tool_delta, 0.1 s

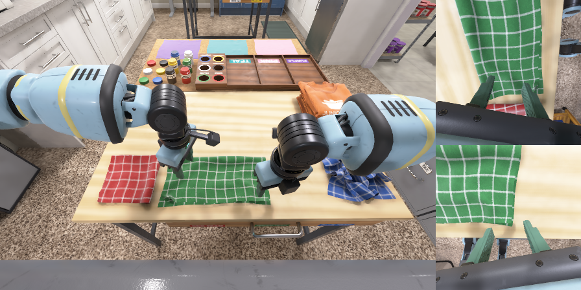R 142 443 189, 0 100 0, 97 0 25, 54. L -93 429 252, 0 100 0, -34 0 -94, 50. Base. Head 0 53. Camera 1269, 0 80 61, 100 0 0

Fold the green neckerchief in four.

R499499501500500504500 L518471502500500515497 B500500500
